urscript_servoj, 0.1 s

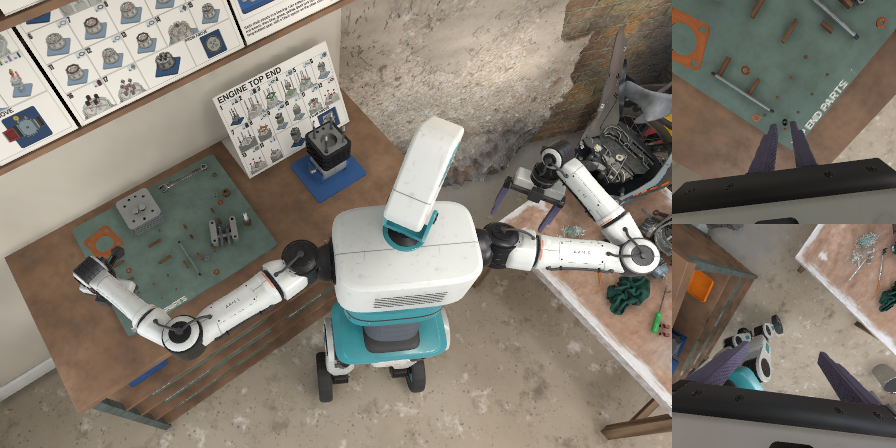R joints 73 109 -56 135 -63 105 -119, 196 -388 179, -18 10 -98, -50 -87 0, 128. L joints 90 123 -94 76 -89 86 -63, 85 746 66, 0 0 -100, -28 -96 0, 23. Torso joints 401. Base. Camera -411 228 1465, 44 -6 -89, -10 -99 2
servoj([1.2673, 1.8952, -0.9688, 2.3478, -1.0988, 1.8272, -2.0787]) # right
rq_move(0) # right
servoj([1.5781, 2.1499, -1.6405, 1.3249, -1.5613, 1.5062, -1.1060]) # left
rq_move(209) # left
set_torso([0.401])
set_base([0.000, 0.000, 0.0000])

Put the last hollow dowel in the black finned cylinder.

servoj([1.5818, 2.1506, -1.6547, 1.3248, -1.5607, 1.4949, -1.1063]) # left
set_base([0.000, 0.000, -0.0001])
